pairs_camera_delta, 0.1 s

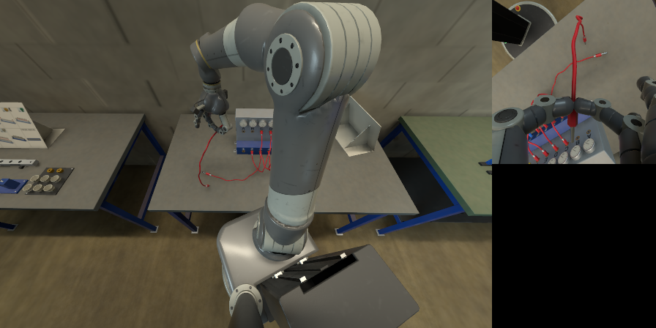R -121 -142 693, -4 64 76, -77 -50 38, 0, tips 0 -13 159, 30 96 176, 0 10 162, -30 96 176. Base. Head -24 56. Camera 1698, 0 -55 -83

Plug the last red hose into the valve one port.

position x=+20 y=+25 z=+53 rotation rx=-0.5 ry=-4.7 rz=-5.3 thumb thumb_x=+0 thumb_y=+23 thumb_z=-17 index index_x=+0 index_y=+0 index_z=+0 middle middle_x=+0 middle_y=-35 middle_z=-29 ring ring_x=+0 ring_y=+0 ring_z=+0
